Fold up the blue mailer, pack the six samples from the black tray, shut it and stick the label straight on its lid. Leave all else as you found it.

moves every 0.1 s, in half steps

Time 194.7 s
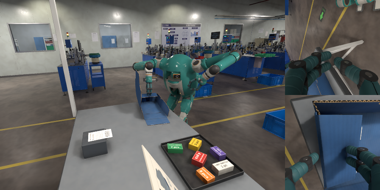C520 R510607556495598481517482403050t500465645i512533646m488533647e484560635 L599596549445571544556571456004t500511646i512490647m488490647e690533565

R496508505501498502500 B502507494
R498508504501498502500 B502508494
R498508504503498500500 B502509493
R496508505503498500500i500498500 B502509493
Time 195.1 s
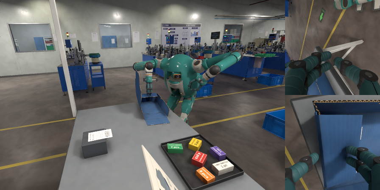C520 R510607556495598481517482403051t500465645i512533646m488533647e485561635 L599596546446571545555571455004t500511646i512490647m488490647e690533560

R498508507501498502500 B502509493
R498508507501498502500 B502509493
R498508507500496500500 B503510492
R498508507i500497501 B503511492
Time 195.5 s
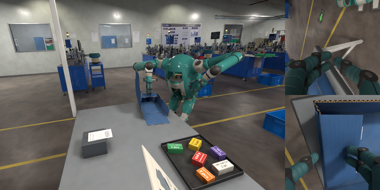C520 R510607556495598480517481403051t500465645i512534646m488533647e485561636 L599596543447571546554571454004t500511646i512490647m488490647e690533555

R498508507503498500500 B503511492
R498508507503496500500 B503511492
R498508507 B503511491
R498508507501496502500 B503512491
